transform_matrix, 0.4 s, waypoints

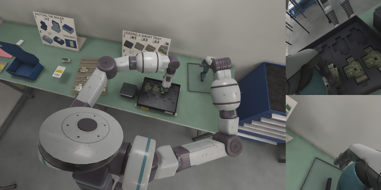R 788 -484 238, 0 0 -100, 100 0 0, 119, tips 21 -14 152, 30 130 154, 6 130 155. L 682 -231 88, 30 0 -95, 95 8 30, 0, tips 24 -43 133, 28 -71 135, 9 -55 81. Base. Camera 103 -201 1112, 39 11 -91, 25 -97 -1
right matrix: 0.000 1.000 0.000 0.788 1.000 0.000 0.000 -0.484 0.000 0.000 -1.000 0.238; gripper: 0.119; thumb: 0.021 -0.014 0.152; index: 0.030 0.130 0.154; middle: 0.006 0.130 0.155
left matrix: -0.078 0.949 0.305 0.682 0.997 0.083 -0.002 -0.231 -0.027 0.304 -0.952 0.088; gripper: 0.000; thumb: 0.024 -0.043 0.133; index: 0.028 -0.071 0.135; middle: 0.009 -0.055 0.081
base: 0.000 0.000 0.000

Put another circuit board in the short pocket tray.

left matrix: -0.087 0.946 0.311 0.682 0.996 0.091 -0.001 -0.232 -0.029 0.310 -0.950 0.076; thumb: 0.025 -0.047 0.131; index: 0.028 -0.067 0.133
